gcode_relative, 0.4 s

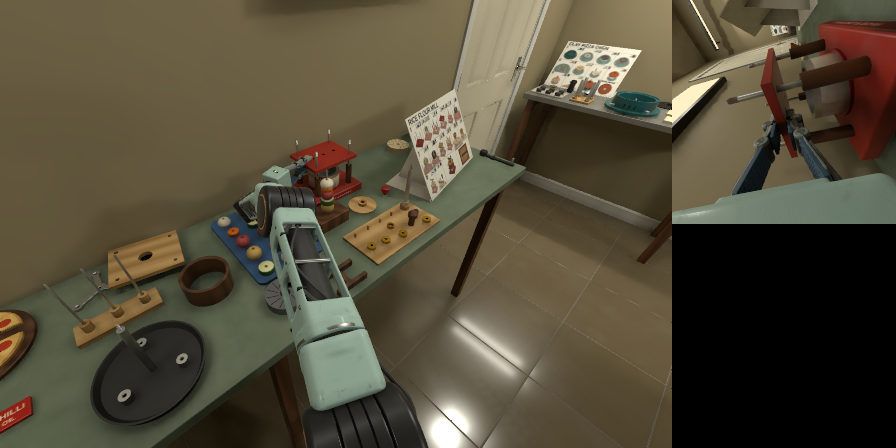R 738 -466 140, 29 -96 3, 0 -4 -100, 12. Base. Head -42 40. Camera -16 77 646, 57 -51 -64, -67 -74 0

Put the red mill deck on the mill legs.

G91 G1 X0.0 Y0.1 Z-23.4 A0.0 B0.0 C0.0 S0.0
